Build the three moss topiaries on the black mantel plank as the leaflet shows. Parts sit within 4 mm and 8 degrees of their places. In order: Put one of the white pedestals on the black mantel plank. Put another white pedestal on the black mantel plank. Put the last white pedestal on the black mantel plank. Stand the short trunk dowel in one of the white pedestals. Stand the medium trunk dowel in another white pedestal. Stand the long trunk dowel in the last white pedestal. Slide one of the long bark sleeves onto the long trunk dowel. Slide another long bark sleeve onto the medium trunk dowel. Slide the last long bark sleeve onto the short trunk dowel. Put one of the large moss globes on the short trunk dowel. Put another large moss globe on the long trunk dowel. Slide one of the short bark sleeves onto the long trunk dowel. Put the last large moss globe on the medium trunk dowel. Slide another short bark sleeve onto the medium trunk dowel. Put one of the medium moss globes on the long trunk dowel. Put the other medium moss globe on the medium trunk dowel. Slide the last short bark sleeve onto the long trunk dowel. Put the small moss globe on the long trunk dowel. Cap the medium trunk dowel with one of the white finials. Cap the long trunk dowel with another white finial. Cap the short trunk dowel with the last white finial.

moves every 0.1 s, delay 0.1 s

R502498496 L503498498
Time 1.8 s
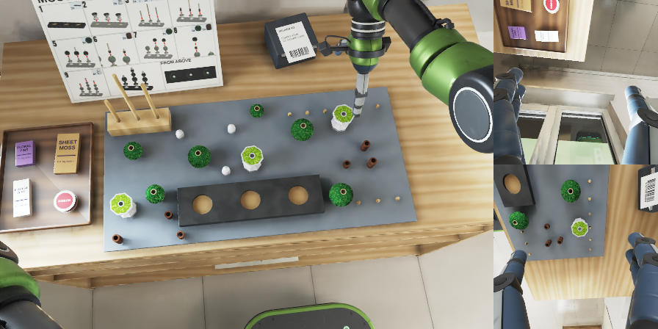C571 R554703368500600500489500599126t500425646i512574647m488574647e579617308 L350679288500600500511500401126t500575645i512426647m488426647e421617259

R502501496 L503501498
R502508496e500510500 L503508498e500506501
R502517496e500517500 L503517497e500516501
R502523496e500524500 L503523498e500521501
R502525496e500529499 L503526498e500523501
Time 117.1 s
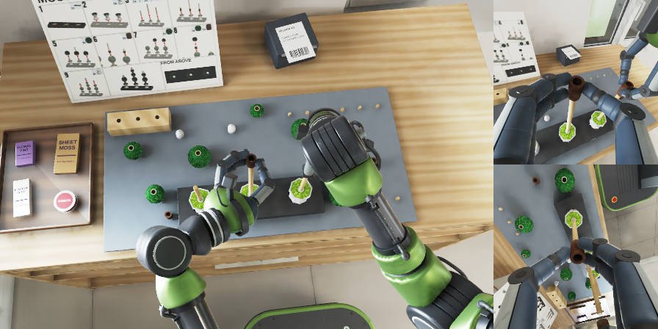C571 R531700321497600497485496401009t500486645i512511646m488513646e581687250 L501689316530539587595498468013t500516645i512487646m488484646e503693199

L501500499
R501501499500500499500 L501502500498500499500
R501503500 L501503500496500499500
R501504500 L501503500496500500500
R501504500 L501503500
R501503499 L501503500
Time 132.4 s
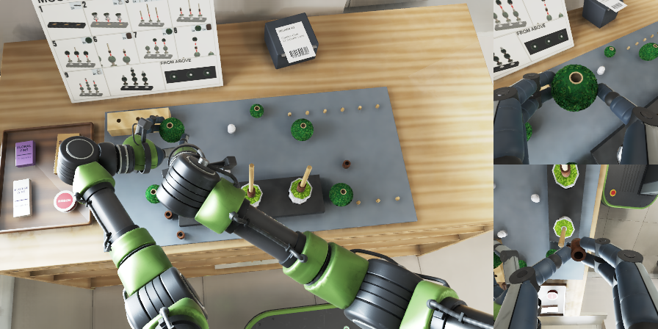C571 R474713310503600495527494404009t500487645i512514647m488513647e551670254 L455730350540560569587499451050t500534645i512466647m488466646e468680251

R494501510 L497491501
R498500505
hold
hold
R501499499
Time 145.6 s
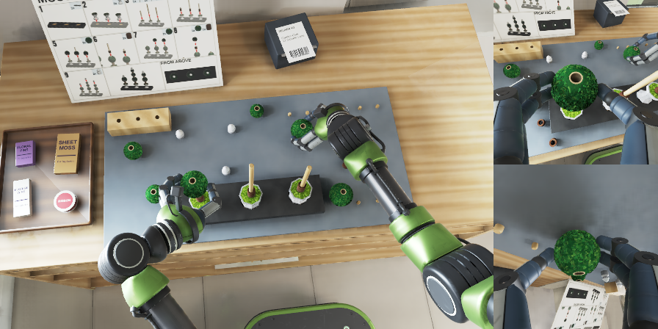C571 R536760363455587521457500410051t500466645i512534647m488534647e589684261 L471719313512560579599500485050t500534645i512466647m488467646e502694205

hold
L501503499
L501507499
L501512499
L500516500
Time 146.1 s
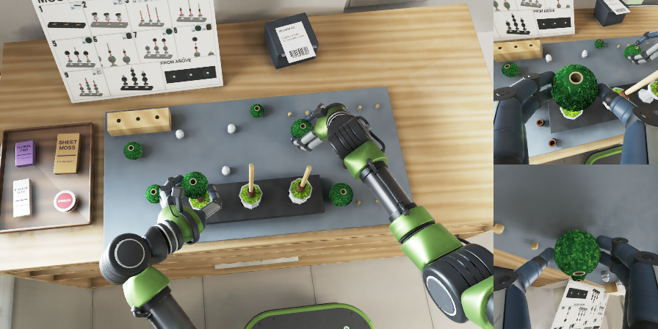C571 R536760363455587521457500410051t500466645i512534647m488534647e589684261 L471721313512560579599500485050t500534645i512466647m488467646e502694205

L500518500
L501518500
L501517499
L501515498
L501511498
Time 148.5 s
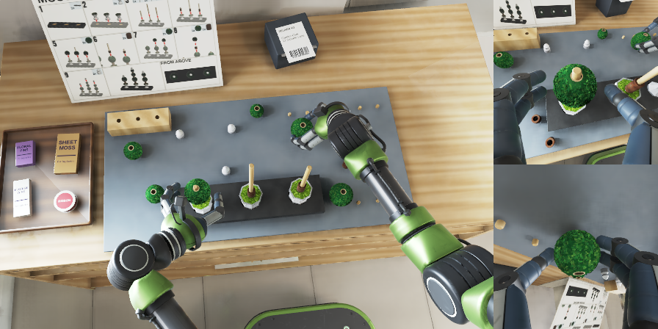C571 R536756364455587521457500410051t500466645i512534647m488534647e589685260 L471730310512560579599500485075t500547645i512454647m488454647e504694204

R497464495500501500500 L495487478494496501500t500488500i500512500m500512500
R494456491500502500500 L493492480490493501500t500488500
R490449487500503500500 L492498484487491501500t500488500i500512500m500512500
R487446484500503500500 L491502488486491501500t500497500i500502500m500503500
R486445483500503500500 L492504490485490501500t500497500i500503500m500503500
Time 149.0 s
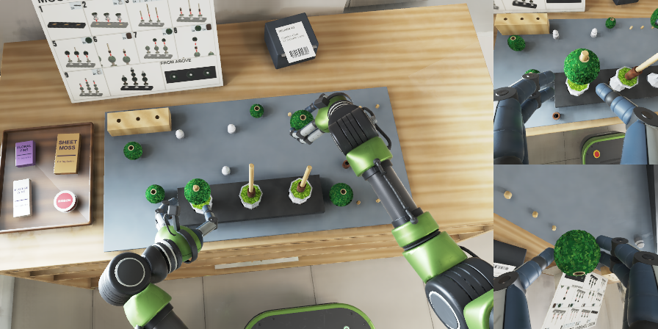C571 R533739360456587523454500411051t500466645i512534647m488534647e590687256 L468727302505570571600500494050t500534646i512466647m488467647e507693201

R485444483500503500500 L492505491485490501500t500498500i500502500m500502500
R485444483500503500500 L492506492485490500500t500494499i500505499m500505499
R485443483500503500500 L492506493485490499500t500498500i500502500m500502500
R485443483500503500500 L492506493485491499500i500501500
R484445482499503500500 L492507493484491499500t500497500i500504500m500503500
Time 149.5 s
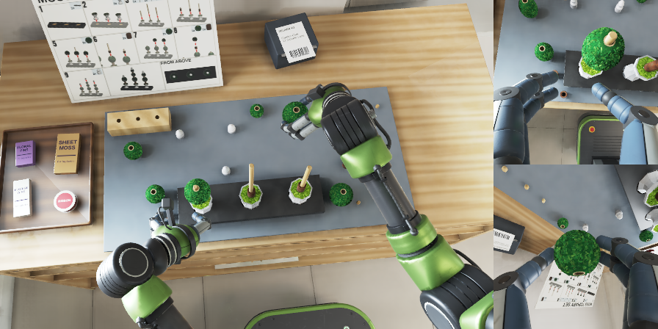C571 R526714353457586526450501414050t500466645i512533647m488534647e588687253 L464731298495585553600500509043t500530645i512470647m488470646e505694202

R481449477499503500500 L492509493484492498500t500498500i500502500m500502500
R479455471499504500500 L493510493483493497500t500494499i500505499m500505499
R476462464499504501500 L494513494483495497500t500499500i500501500m500501500
R475467460499505501500 L495515496483497497500t500496499i500503499m500503499
R474470458499505501500 L496519499483499497500t500501501i500501501m500501501
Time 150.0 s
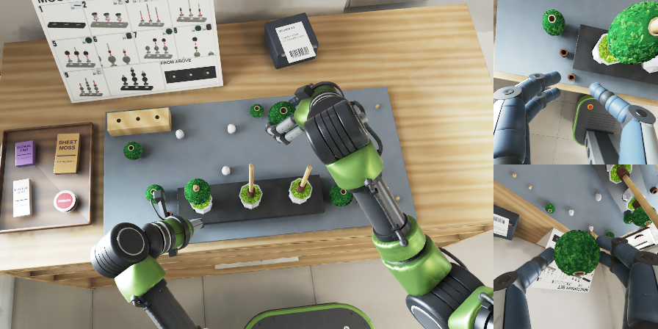C571 R517693340458586527445500417050t500466645i512533647m488534647e581686253 L460736295494596528598500520036t500526645i512473646m488473646e500694208

R473472458499504501500 L497522501483502497500t500498500i500502500m500502500
R474479460499504501500 L499526502484504497500t500502501i500500501m500500501
R476488462499503501500 L500529503486506498500t500501500
R482498469 L501529502490505499500
R488506476 L502525501494505499500
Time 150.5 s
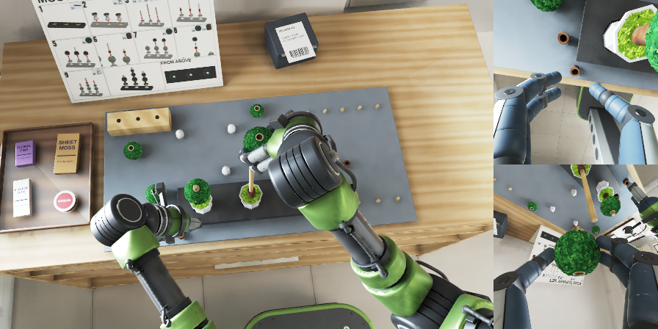C571 R505683322458586530439498421050t500466645i512533647m488534647e574684249 L459748296499600504599500516036t500527645i512474647m488474647e492694219

R494509485 L502518500
R497508490 L502512500499503500500
R499505495 L501507500
hold
R501500499
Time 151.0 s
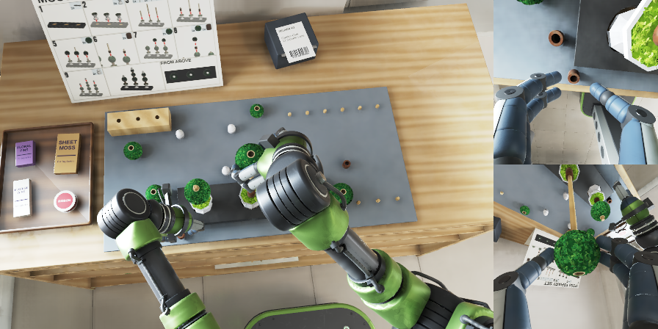C571 R502687317458586529439498421050t500466645i512533647m488534647e574686246 L459755296500600500599500511036t500527645i512474647m488474647e490693222

L501499499
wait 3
R502500499
R502503500
R502504500
R502504499500501500500
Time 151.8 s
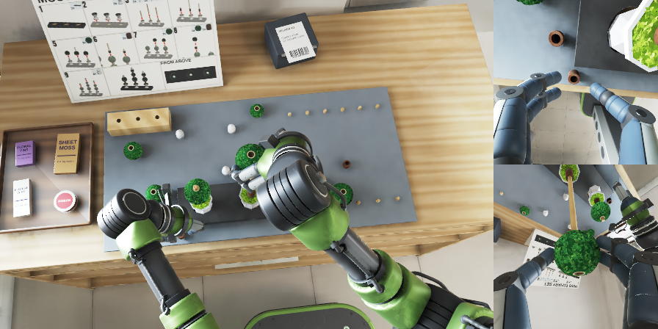C571 R502688317458586529439497421050t500466645i512533647m488534647e574686245 L459756296500600500599500511036t500527645i512474647m488474647e490693222

R502503499
R501503499
R501503499
R501503499
R501503499
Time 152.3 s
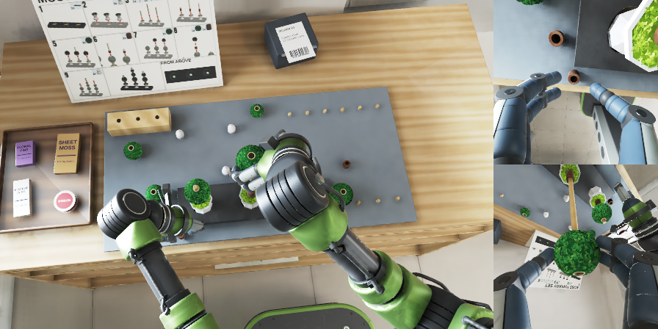C571 R502690317459586529439498421050t500466645i512533647m488534647e575686245 L459756296500600500599500511036t500527645i512474647m488474647e490693222

R501504499
R501504499
R502505499
R502504499
hold
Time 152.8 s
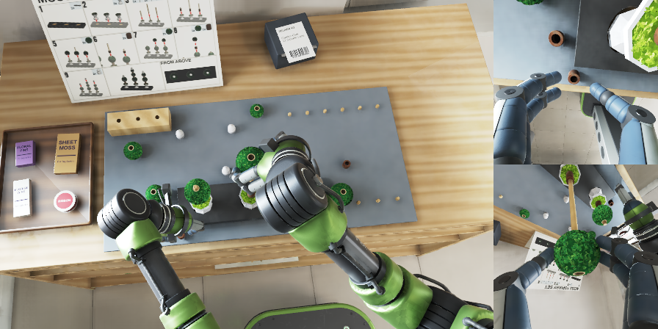C571 R502692317459586529439497421050t500466645i512533647m488534647e576686244 L459756296500600500599500511036t500527645i512474647m488474647e490693222

hold
hold
R501504499 L501500499
R502509498 L501501499
R501515498 L501503499
R501519498 L501503499
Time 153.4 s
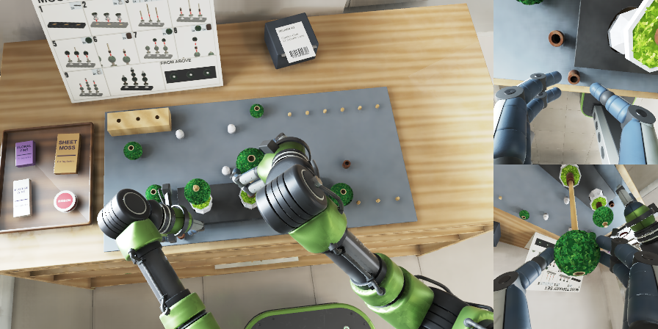C571 R503694317459586529439498421050t500466645i512533647m488534647e577687243 L459756296500600500599500511036t500527645i512474647m488474647e490693222

R500521499 L501503500
R501523499 L500503500
R501522499 L500503500
R502521499 L500503500
R502521499 L501503499
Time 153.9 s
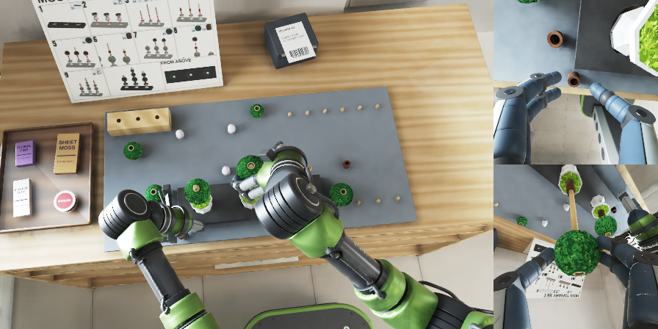C571 R502703317459586529439497421050t500466645i512533647m488534647e580689241 L459758296500600500599500511036t500527645i512474647m488474647e489693223

R502522500 L502503499
R501522500 L502503499
R501522499 L501503499
R501522499 L500503499
R501522499 L500503499
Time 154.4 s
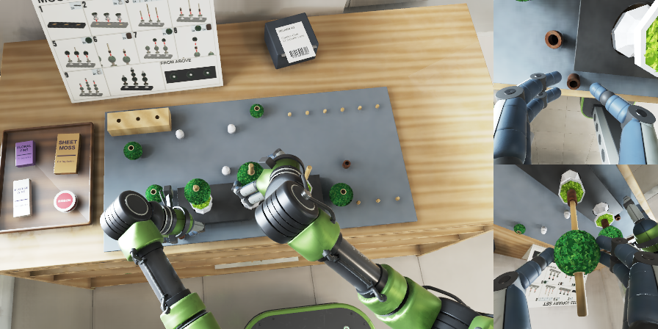C571 R502714317459586529439497421050t500466645i512533647m488534647e583690240 L459760296500600500599500511036t500527645i512474647m488474647e489693223

R501522499 L501503499
R501522499 L501503499
R501522499 L501503499501500500500
R501522499 L501502499
R501520499 L501503499
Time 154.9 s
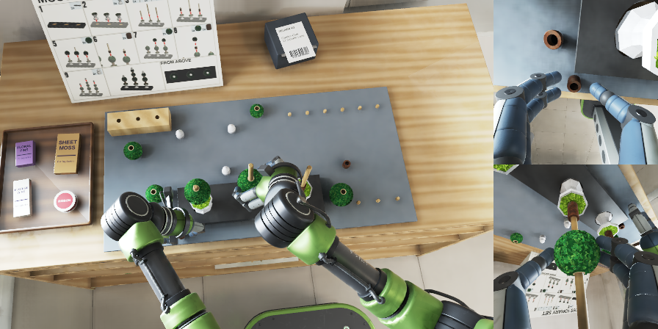C571 R502725317459586529439498421050t500466645i512533647m488534647e585691238 L459762296500600500599500511036t500527645i512474647m488474647e489693223

R501517499 L500503499
R501512499 L500502499
R502508499 L500501499
R502504499 L501501499
hold
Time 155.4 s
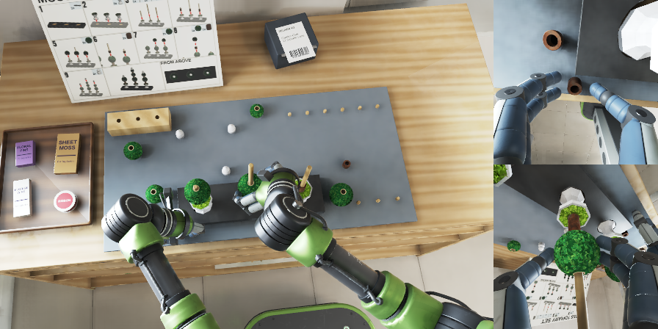C571 R502732317459586529439498421050t500466645i512533647m488534647e585691238 L459763296500600500599500511036t500527645i512474647m488474647e489693223

hold
hold
Lt500495500i500506499m500506499
hold
Li500506500m500506500
Lt500495500i500505500m500504500
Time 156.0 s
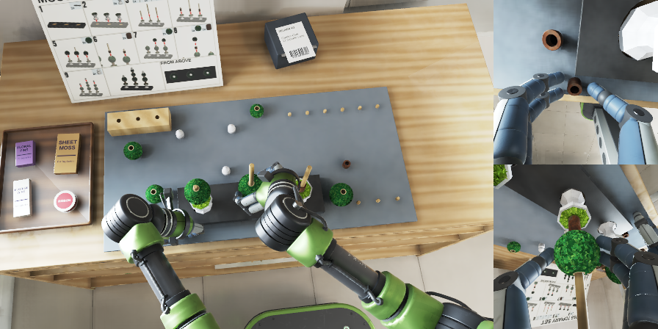C571 R502732317459586529439498421050t500466645i512533647m488534647e586691238 L459763296500600500599500511028t500523645i512478646m488478646e489693223

Lt500495500i500504500m500504500
Li500505500m500505500
Lt500495500i500505500m500505500
Lt500495500i500505500m500504500
Li500505500m500505500
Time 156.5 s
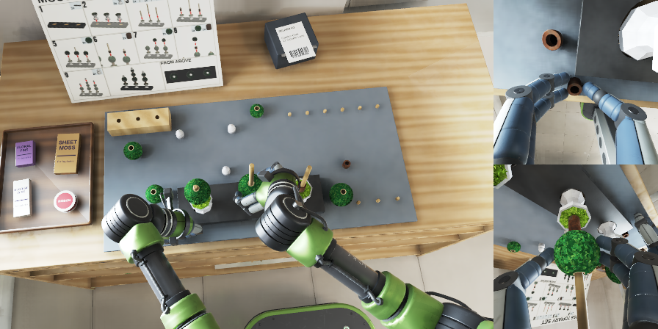C571 R502732317459586529439497421050t500466645i512533647m488534647e586691238 L459763296500600500599500511014t500516645i512485647m488485646e489693223

Lt500495500i500505500m500505500
Lt500499500i500501500m500500501
Lt500496499i500502499m500501499
Lt500493497i500505498m500504498
Lt500492496i500506497m500506497
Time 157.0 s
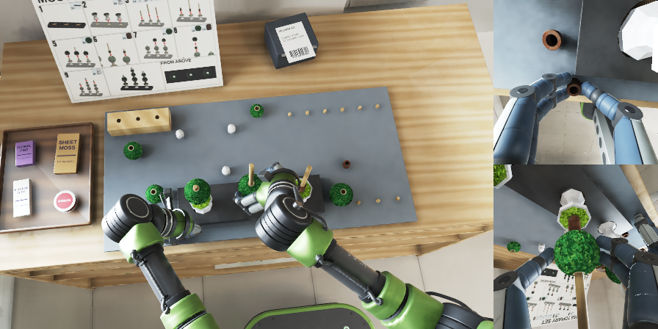C571 R502732317459586529439497421050t500466645i512533647m488534647e586691238 L459763296500600500599500511011t500514646i512486647m488486647e489693223

Lt500492497i500507498m500507498
hold
Rt500504500i500496499m500496499 Li500507498
Rt500501500i500499500m500499500
Rt500498500i500502500m500502500
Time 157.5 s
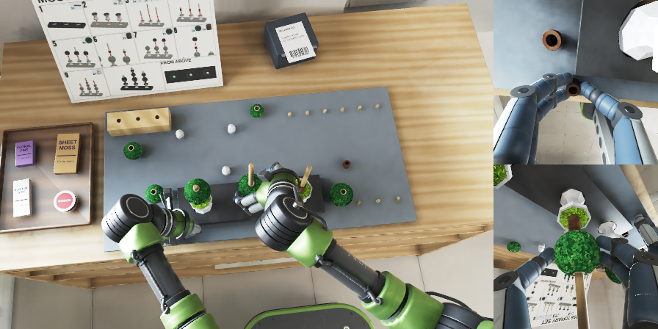C571 R502732317459586529439497421051t500466645i512533647m488534647e586691238 L459763296500600500599500511009t500513645i512487647m488487647e489693223

Rt500497500i500503500m500503500
Rt500496500i500504500m500504500
Rt500492500i500508500m500508500
Rt500490500i500510500m500510500
hold
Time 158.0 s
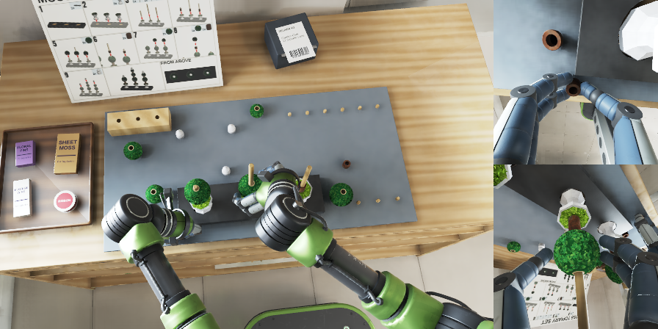C571 R502732317459586529439497421063t500459645i512539647m488540647e586691238 L459763296500600500599500511009t500513645i512487647m488487647e489693223

hold
hold
R502497498
R505491497
R509485493
R513479489500499500500
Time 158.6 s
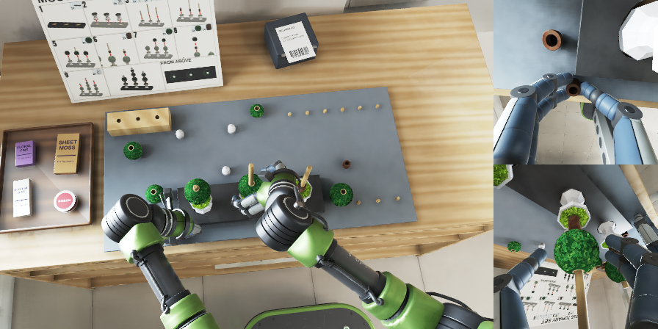C571 R503731317459586529439497421075t500453645i512546647m488546647e586691237 L459763296500600500599500511009t500513645i512487647m488487647e489693223

R518484480500497499500
R524496467500494498500
R530509458500492497500
R534517455500491497500
R540520466500490498500
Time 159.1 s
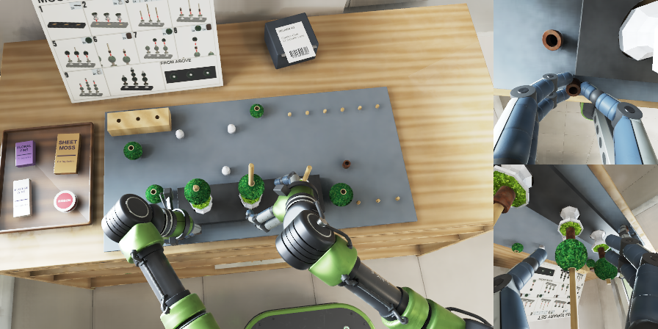C571 R513728304459587526445499417076t500453645i512546647m488546647e600694227 L459763296500600500599500511009t500513645i512488647m488487647e489693223

R547520485500489499500
R552518504501488500500
R553516516501488501500
R553515522501489502500
R552514524501489502500
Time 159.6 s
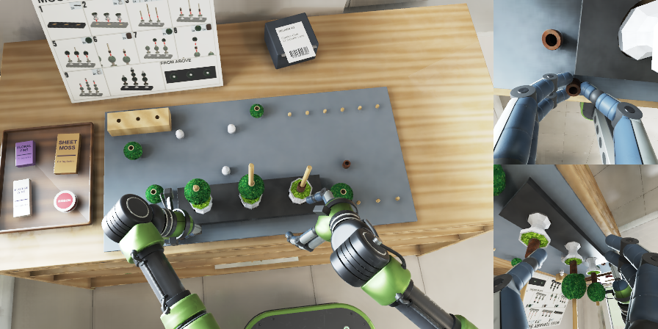C571 R532736301456588520459500409076t500453645i512546647m488546647e614694217 L459763296500600500599500511009t500513645i512488647m488487647e489693223

R549516525501490501500t500499500i500501500m500501500
R544518528501490501500
R536518529501492500500
R527516528501494500500i500501500
R518514522501496500500
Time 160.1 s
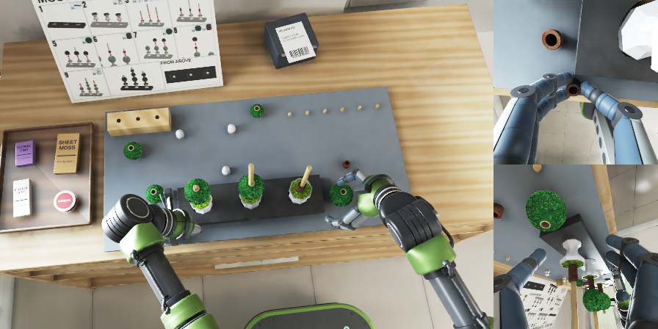C571 R554745314451586512476499403077t500452645i512546647m488547647e612694212 L459763296500600500599500511009t500513645i512488647m488487647e489693223

R512511516501497500500
R507506510
R504502505501499499500
hold
hold
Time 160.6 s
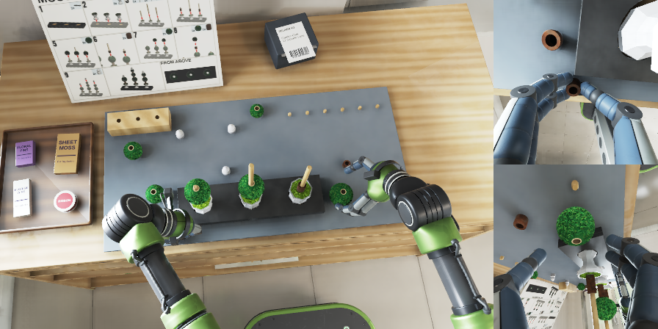C571 R558748320451586511479500402077t500452645i512547647m488547647e610694215 L459763296500600500599500511009t500513645i512488647m488487647e489693223

R500499499500500500500
hold
R500502499
R499507499
R499513498
R499518498
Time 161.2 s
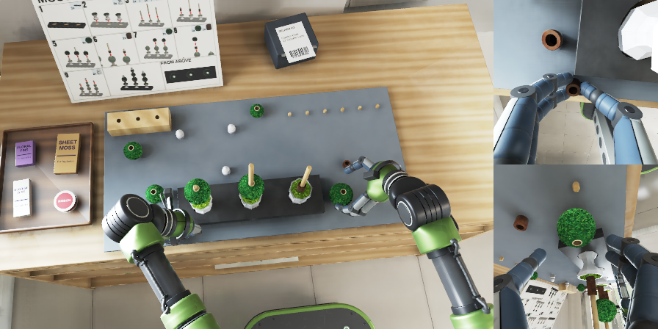C571 R558749320451587511479500402077t500452645i512547647m488547647e610694216 L459763296500600500599500511009t500513645i512488647m488487647e489693223

R499520498 Lt500494498m500507497
R500519499
R500515500
R500511500
R500507499
